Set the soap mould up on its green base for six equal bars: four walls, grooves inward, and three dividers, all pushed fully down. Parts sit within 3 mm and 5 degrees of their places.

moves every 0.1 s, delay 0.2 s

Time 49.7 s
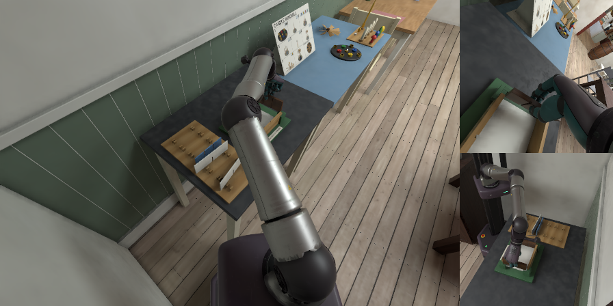C554 R544652442499599488565510576007t514533624i523555625m506555625r490542556l478542551e507587339

R499500500
R500501499500500501500
R500502499501500501500e499503501
R501503499501500502500e499504501
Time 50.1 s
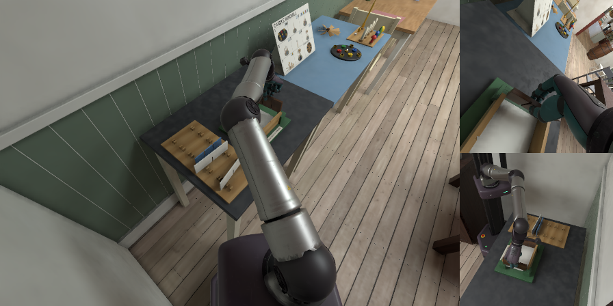C554 R544653442500599488565509575007t514533624i523555625m506555625r490542556l478542551e507588339

R502504498502500502500
R502504498502500502500
hold
R501500498501500501500
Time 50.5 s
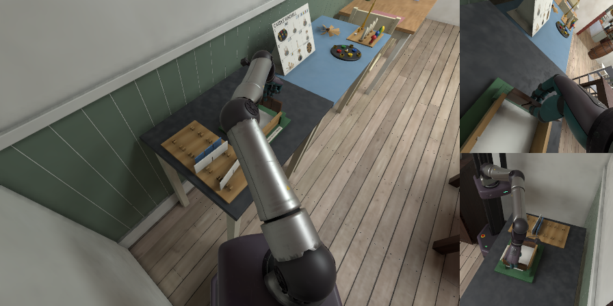C554 R544654442498599489565510576007t514533624i523555625m506555625r490542556l478542551e507588339

R501499499
hold
hold
R502504499501500502500
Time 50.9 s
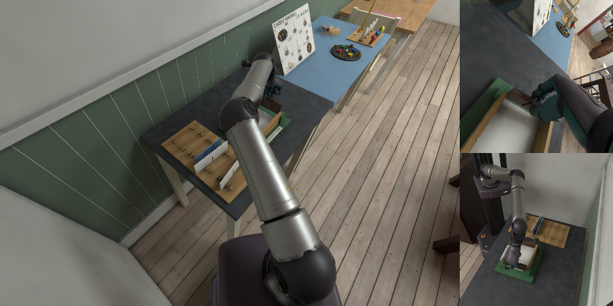C554 R544655442497599490565509576007t514533624i523555625m506555625r490542556l478542551e506588339

R503509499
R503514499501501502500
R502516500
R501515499
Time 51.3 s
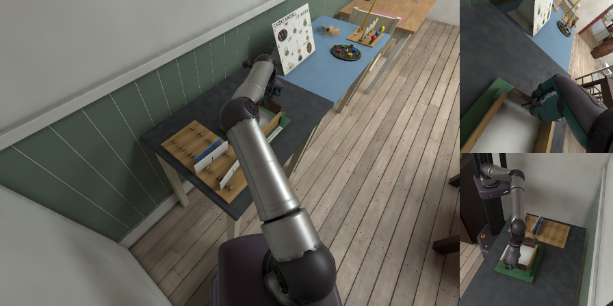C554 R544658442495599491565510576007t514533624i523555625m506555625r490542556l478542551e506588339

R500513499
R500510499
R501509499
R501506499
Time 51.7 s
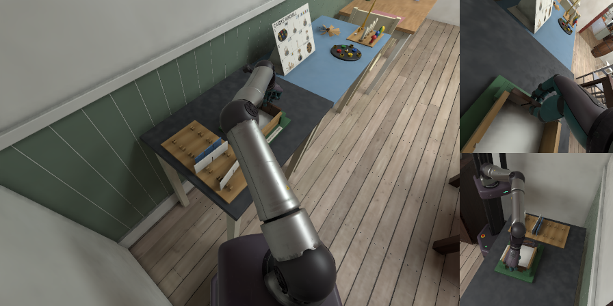C554 R545663442494599491565510575007t514533624i523555625m506555625r490542556l478542551e506590340

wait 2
Rt502513496i499492497m500493497
Rt501504499i500497499m500498499
Rt500499500i500501500m500501500
Rt500497500i500504500m500503500
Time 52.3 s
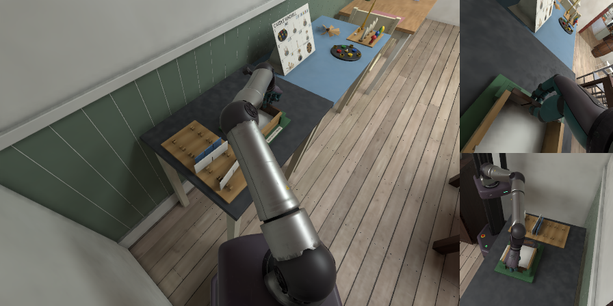C554 R545664442494600492565510575007t514533624i524555625m506555625r490542556l478542551e506591340

Rt500496500i500505500m500505500
Rt500493500i500511500m500511500r500500503l500499501
Rt500497500i500508500m500508500r500499504l501498505
Rt501500500r500498507l500499504
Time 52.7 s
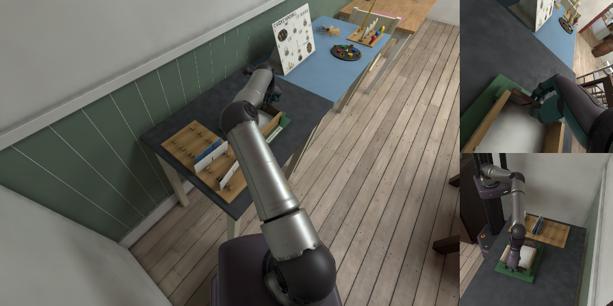C554 R544665442494599492565510575014t514529625i524558625m506558625r490542556l478542551e506592340

R501497499l500499502
R501487499r500501503l500500502
R499475498501499500500r500500502
R493466492505495497500r500500502
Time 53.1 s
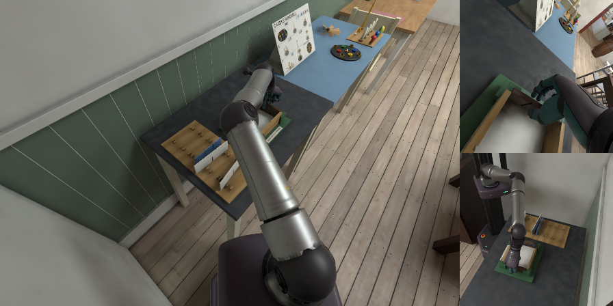C554 R545665442494599492565510575025t515527625i524566625m506566625r490540563l478540555e506591340

R484466482509489495500l500500502
R470476467508480496500
R458488455505472498500
R450497448501466499500l501500501e497439456
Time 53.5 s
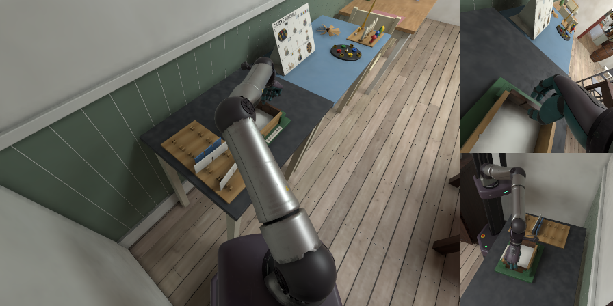C554 R542655440497600496561504579024t515527625i524566625m506566625r490541565l478540557e502583335

R447500446500464500500
R447500446500464500500
R447499446500464500500l500499501
R447499446500464500500
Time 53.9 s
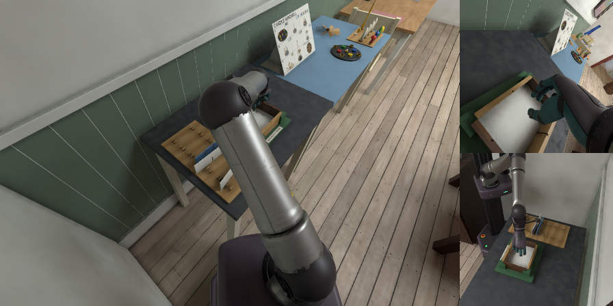C554 R526652424500600500528500596024t515527625i524566625m506566625r490541566l479540559e499562320

R447499446499464500500
R447499447499464500500
R447499447500464501500
R448499448500465501500
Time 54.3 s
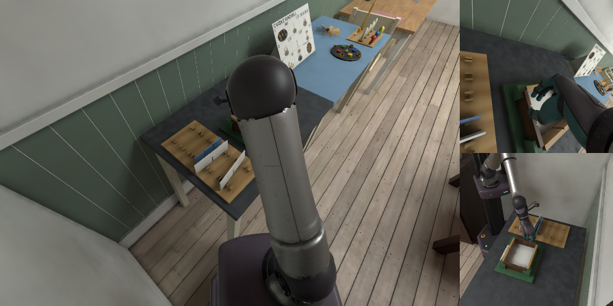C554 R507653405500600500484500599024t515527625i524566625m506566625r490541566l479539560e514545309

R452499451500466501500
R458501457499470501500e518496499
R466505465499476501500e512500504
R477511477499484501500e508505510
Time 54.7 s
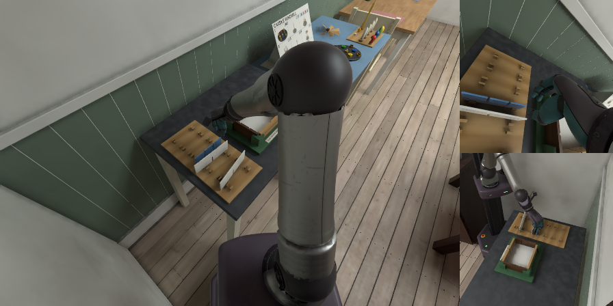C554 R488652386500600501444499583024t515527625i524566625m506566625r490541566l479539560e527539305

R488515487e509508514
R496512495
R500506498500499500500
R501501499
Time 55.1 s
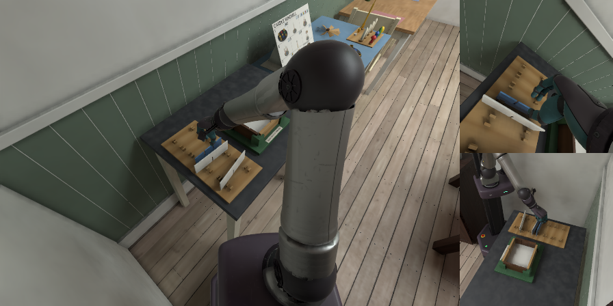C554 R478656377500600500426500568024t515527625i524566625m506566625r490541566l479539560e531540308

hold
hold
R500501499498500499500t500506500i500496500m500495500
R500502500496500497500
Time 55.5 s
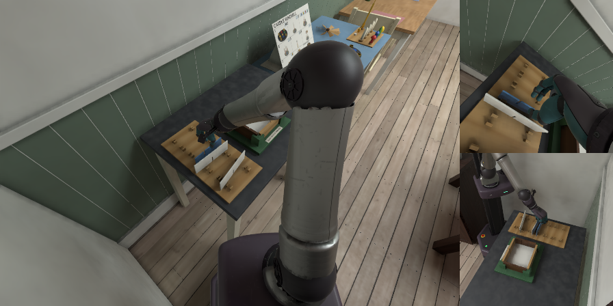C554 R478657377500600500426500567024t515527625i524566625m506566625r490541566l479539560e531541309

R499503500494500495500i500496500
R499502500494500493500t500505498m500498499l500500499
R499503500494500493500t500501500m500499500l501500500
R499503500494500493500t500499500
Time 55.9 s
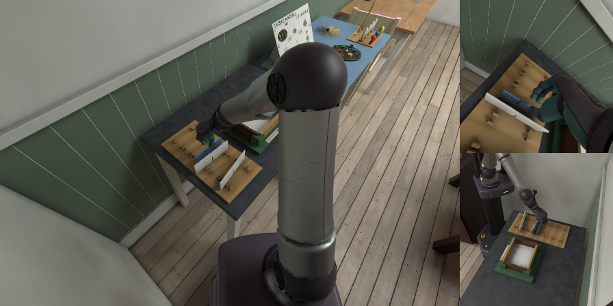C554 R478658377504600495426506567014t515533625i524562625m506561625r490541566l479539560e526541308

R500503500494500494500
R500503500495500494500
R500506499
R501509499
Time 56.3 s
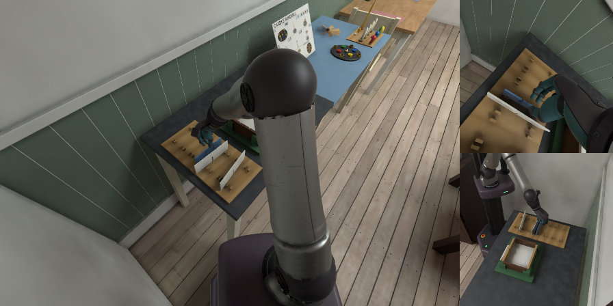C554 R477660377512598488427517566013t515533624i524561625m506561625r490541566l479539560e517543308

R501511499
R501511499
R501511499
R501510499
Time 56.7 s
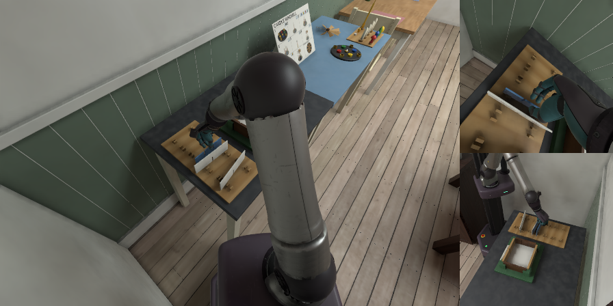C554 R477663377515598486427520566013t515533624i524561625m506561625r490541566l479539560e514544309

hold
R501503499
hold
hold
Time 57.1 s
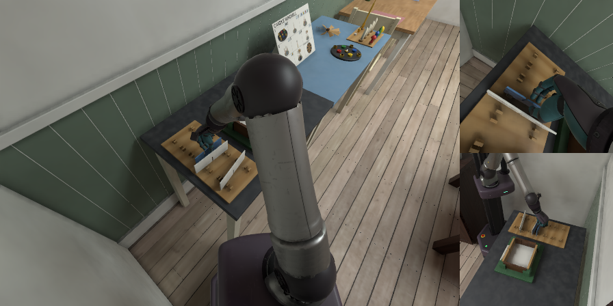C554 R477666377515598486427520566013t515533624i524561625m506561625r490541566l479539560e514546311

hold
Rt500505500i500496500m501495500
hold
Ri500495500m500495500
Rt500504500i500495500m500495500
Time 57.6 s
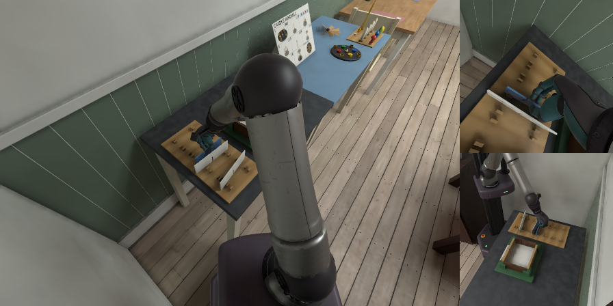C554 R477667376515598486427520566007t515536624i524558625m507557625r490541566l479539560e514546311

Rt500504500i500495500m500495500
Rt500499500i500495500m500500499
Rt500507498i499498499m499497498l500500499
Rt501514495i498496498m499494497r500500497l500500498
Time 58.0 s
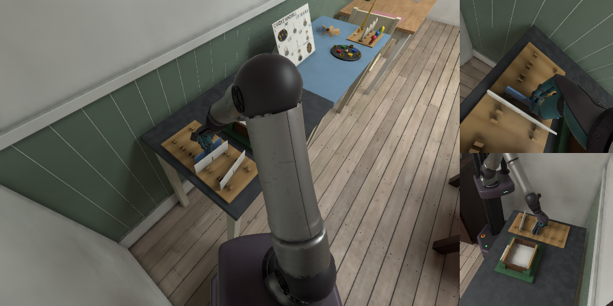C554 R477667376515598486427520566002t515537625i524554626m507554626r490541566l479539560e514546311

R501498499t502520492i498494496m499492496l500500497
R501492499t502517493i498493497r500500497
R501485499t502517494i498492497m499491496r500500497l501501497
R502477499502500502500t502516494r500500497
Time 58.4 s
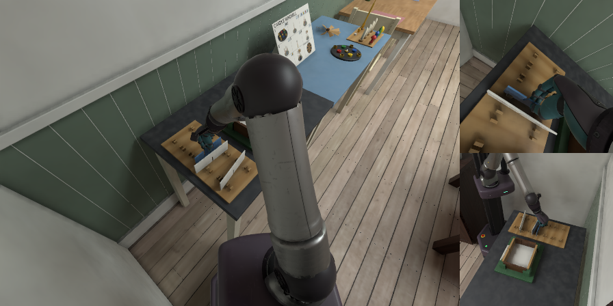C554 R477666376515598486427520566000t515539624i524554625m506554625r490541563l479539557e514546311

R502471499504500505500r500500497l501501498
R503464498507500508500r500500497l500500498
R503459497509500510500e529480478
R503463498509500510500r500501498l500500498e526483479
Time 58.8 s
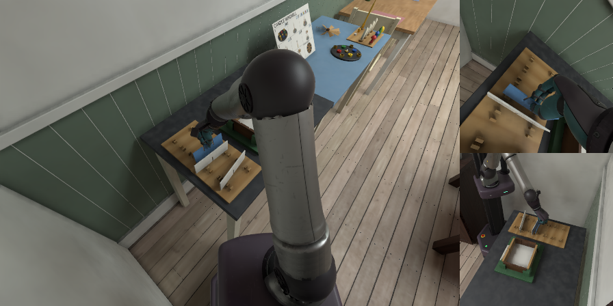C554 R477657376510599490426514566000t515539624i523554625m505553625r490540559l479540554e519541306

R502472498507500508500e520489485
R501485499
R501493499r499501499l500501499
hold
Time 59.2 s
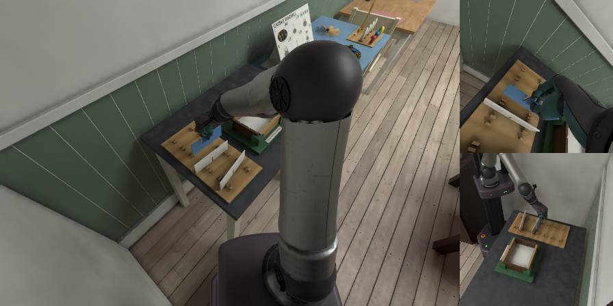C554 R477647377501600499426501567000t515539624i523554625m505553625r490541557l479540552e526537301

hold
Rt501516494r500501499l500501499
R502499500501501500500
R508499505501505500500
R515499511500511500500
R527499522499520500500
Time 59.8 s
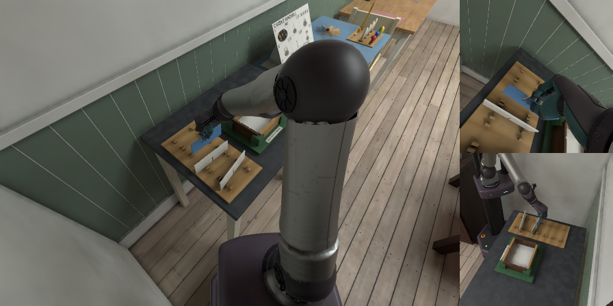C554 R478646377500600500426500567000t515539624i523554625m505553625r490543556l478542551e527536299

R536499530499529499500
R545498537500535498500
R548497540500538498500
R550497541500539498500
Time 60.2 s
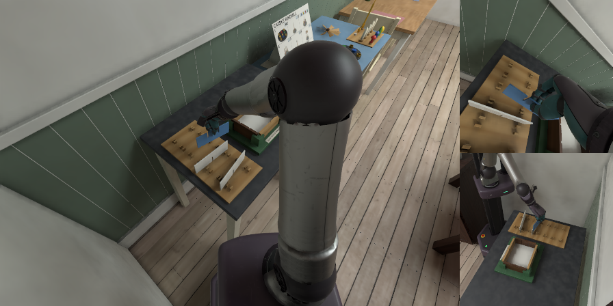C554 R485646383500600499442501581000t515539624i523554625m505553625r490543556l478542551e524537299

R551498542500540498500
R551497542501540497500
R551496543501540497500
R549496542501539497500e447550525
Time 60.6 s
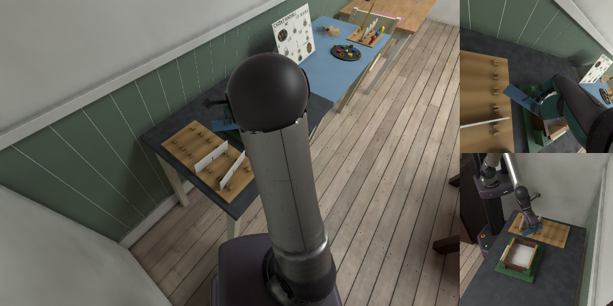C554 R502646398501600497485503599000t515539624i523554625m505553625r490543556l478542551e510541301

R548497540501538497500
R543498536501534497500
R536499530501529497500
R527503521501521498500
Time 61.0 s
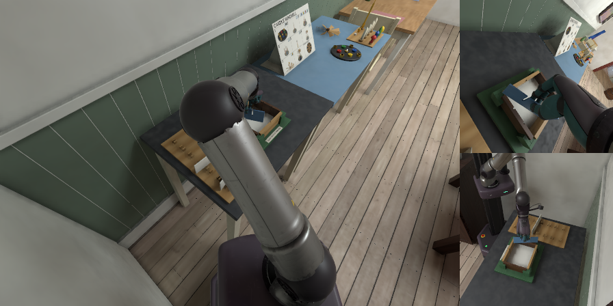C554 R522645415503600497538502593000t515539624i523554625m505553625r490543556l478542551e490561312

R518507513501514499500m500491495
R510506506
hold
hold
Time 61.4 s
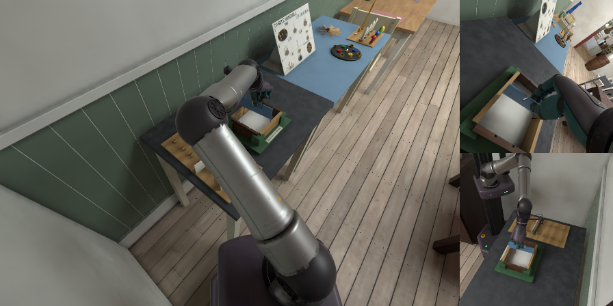C554 R530646422504600496559500580000t515539624i523554625m506553625r490543556l478542550e487571319

hold
R501501499500501499500
R500504498
R500505498
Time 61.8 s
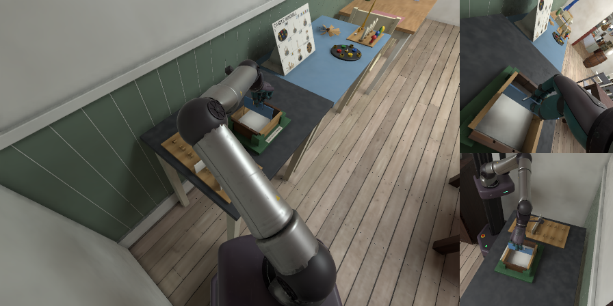C554 R531647423504600497560500580000t515539624i523554625m506553625r490543556l478542550e487572319

R500505498
R501504499
R501504499
R500503500
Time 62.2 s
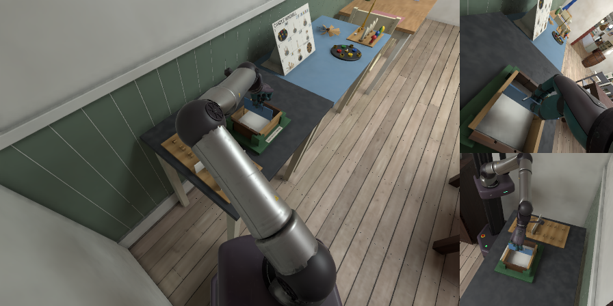C554 R531648422505600496561500579000t515539624i523554625m506553625r490543556l478542551e486573319

hold
R500502500501500501500
R501503499
R502504498501500501500
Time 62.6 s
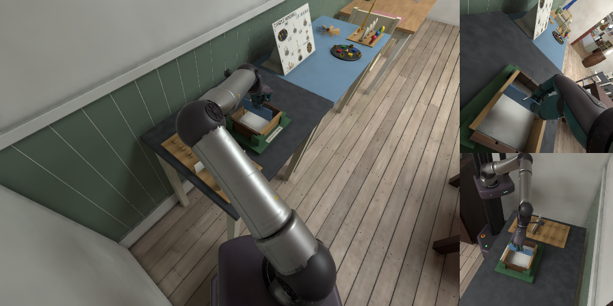C554 R530650423505600496561500579000t515539624i523554625m506553625r490543556l478542550e486574320

R502505498502500501500
R502504498
R501502498501500501500
R501499499
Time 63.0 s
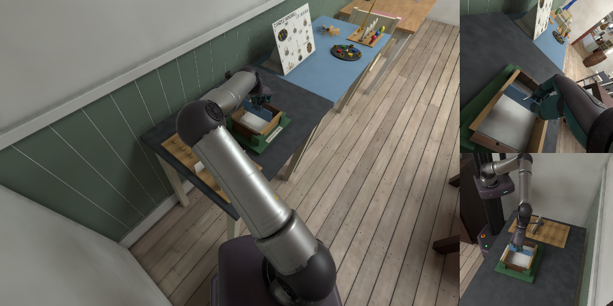C554 R531652422504600498561499579000t515539624i523554625m506553625r490543556l478542550e486574320

hold
hold
R502504499500501502500
R503509498501501503500
R503515498
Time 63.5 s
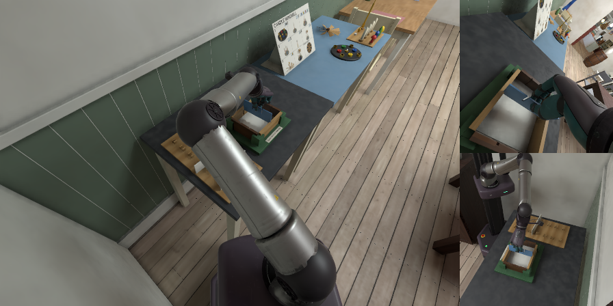C554 R531652422503600499561499579000t515539624i523554625m506553625r490543556l478542551e486573320

R503516498
R502516499500500501500t500515494
R502514499
R501512499
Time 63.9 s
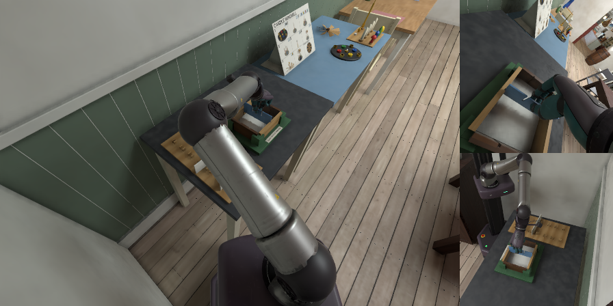C554 R531656422501600499562500579000t515539624i523554625m506553625r490543556l478542550e487574321

R501510499
hold
hold
hold
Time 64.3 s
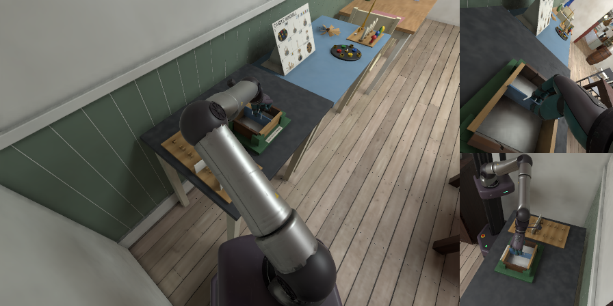C554 R531661422500600499562501579000t514539624i523553625m506553625r490543556l478542550e487576322

Rt500508498i499496499m500495498
Rt500499500i500499500m500499500
Rt500498500i500502500m500502500
Rt500496500i500504500m500504500
Rt500492500i501512500m500511500r500499502l500499501
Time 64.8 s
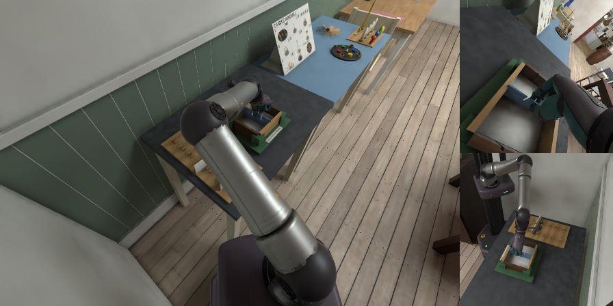C554 R531661422500600499562501579001t514537624i523554626m506553625r490543556l478542550e487576322

Ri500509500r500497503l501498505
Rt501496500r500498506l500499504
Ri500501500r500499504l501498504
Rl501499504
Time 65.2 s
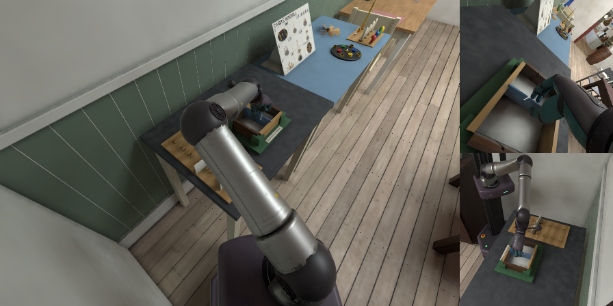C554 R531662422500600499562501579019t514530624i524564625m506563625r490540559l478540554e487576322

Rr500500502l501500504
R501493499r500500502
R501481499r500500502
R499470495500497500500r500500502l500500501e500484490
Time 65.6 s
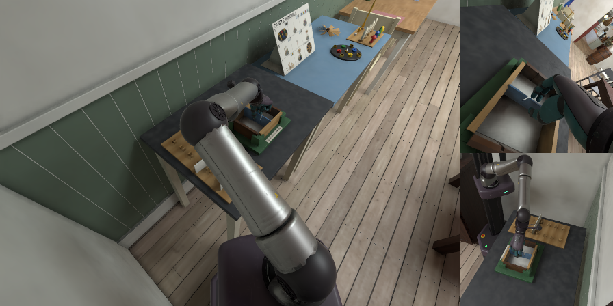C554 R531662422500600499562501579020t515529624i524564625m506564625r490540563l479539558e487576322

R496466487501491500500r500500502
R492472474501482500500
R488483462501472501500
R484494453500465501500
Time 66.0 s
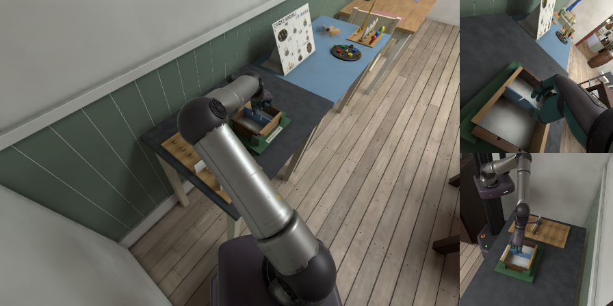C554 R530653420500600500557500582020t515529624i524564625m506564625r490540565l479539560e488571319

R482499449500462501500
R481500448500462500500
R480498449500462500500e580458475
R481498449500461500500e575470477
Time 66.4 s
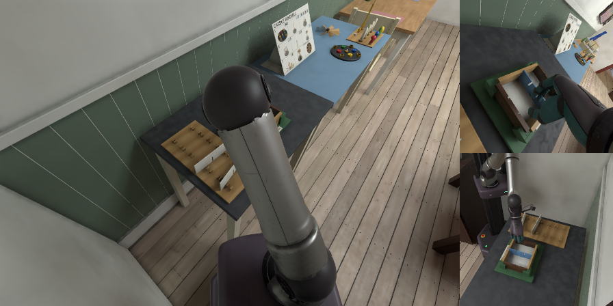C554 R523651402499600500513500599020t515529624i524564625m506564625r490540566l479539560e510544306

R481498449500461500500e569479479
R482498449500461500500e561486481
R481498449500461501500
R481498449500461501500
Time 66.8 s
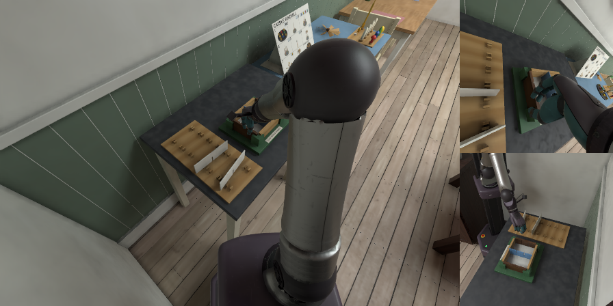C554 R517650386501600500472500596020t515529624i524564625m506564625r490540566l479539560e529536300

R481499450500462502500
R483503454499465501500
R485509460499470501500
R489516471499478501500
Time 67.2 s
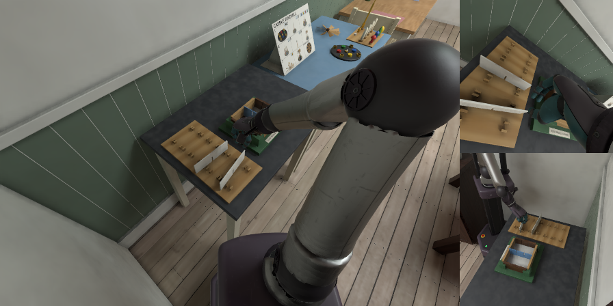C554 R510650367501600501428500569020t515529624i524564625m506564625r490540566l479539560e546533292

R495521483499488501500
R499519493
hold
R501504499
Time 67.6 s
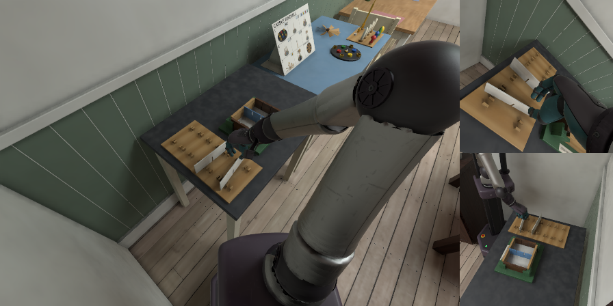C554 R507655359500600501416500554020t515529624i524564625m506564625r490540566l479539560e549534295

hold
hold
hold
R500508500
R499516500
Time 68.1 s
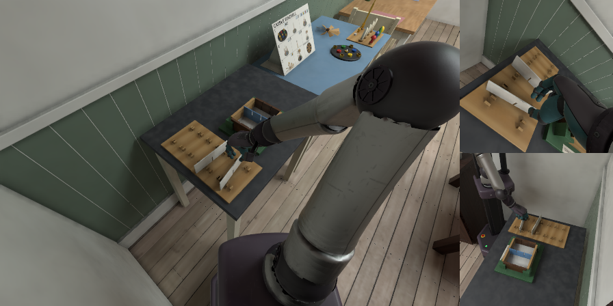C554 R507657359500600500416500554020t515529624i524564625m506564625r490540566l479539560e551536297

R499521500
R500521500
R501519499
R501516498
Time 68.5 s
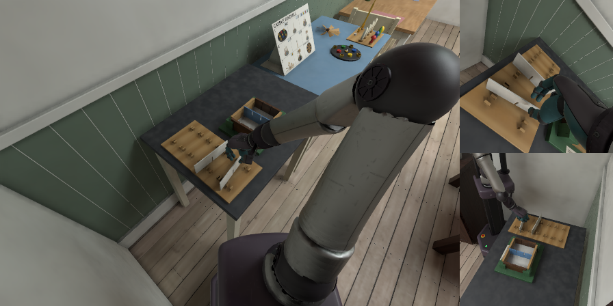C554 R506662359500600500416500554020t515529624i524564625m506564625r490540566l479539560e554538302

R501510498
hold
hold
hold
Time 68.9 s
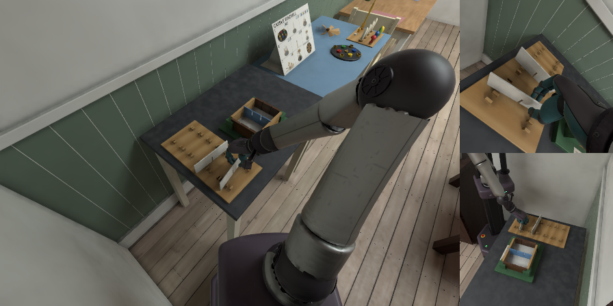C554 R506668359500600500416500554020t515529624i524564625m506564625r490540566l479539560e559543307

hold
hold
R500500500
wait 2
R500500499
hold
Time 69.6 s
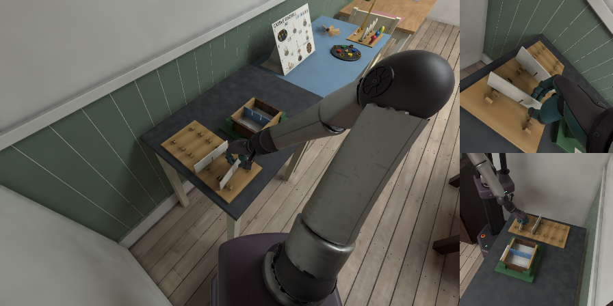C554 R506668359500600500416500554020t515529624i524564625m506564625r490540566l479539560e559543308

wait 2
Rt500505500i500495500m500495500
hold
Rt500505500i500495500m500495500
Rt500504500i500495500m500495500
